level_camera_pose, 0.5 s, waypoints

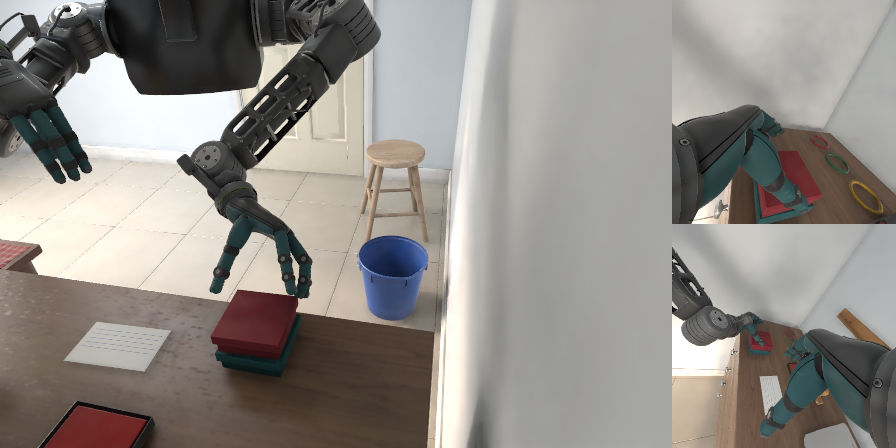R -385 245 561, 14 99 1, 72 -9 -69, 96, tips 15 -12 123, 21 106 124, 4 106 125, -13 107 122. L -124 393 454, -10 56 -82, -97 14 21, 96, tips 15 12 123, 21 -102 125, 4 -106 125, -13 -107 121. Base. Camera 495, -2 55 84, 100 4 0
R404561390514599501572491431096t500500500i500500500m500500500r500500500 L469598363490556418403514521096t500500500i500500500m500500500r500500500 B500500500

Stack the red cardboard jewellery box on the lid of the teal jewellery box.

L474582383490556418403514522096t500501500i500498499m500499500
